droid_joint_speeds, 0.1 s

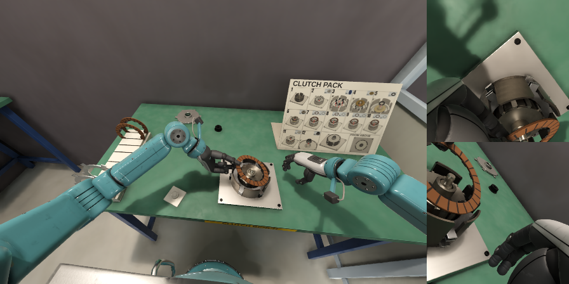R joints 22 61 -31 122 49 -52 15, 445 -246 67, 10 6 -99, 85 52 12, 40, tips 15 19 124, 23 74 125, 7 74 125. L joints 43 22 -46 100 76 -76 147, 432 -40 115, 0 -99 -12, 16 -12 98, 0, tips 15 -39 124, 16 -53 125, 6 -45 62. Torso joints 341. Base. Camera 136 8 546, 67 7 -74, 10 -100 0

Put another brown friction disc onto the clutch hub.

[0.00, 0.00, 0.00, 0.00, 0.00, 0.00, 0.00, 0.58, 0.000, 0.000, 0.000, 0.000, 0.000, 0.000, 0.000, 0.000, 0.000, -0.43, 0.11, 0.11, 0.18, -0.18, 0.53, -0.17, 1.00, 0.000, 0.000, 0.000, 0.000, 0.000, 0.000, 0.000, 0.000, 0.000, 0.000, 0.000, 0.000, 0.00]
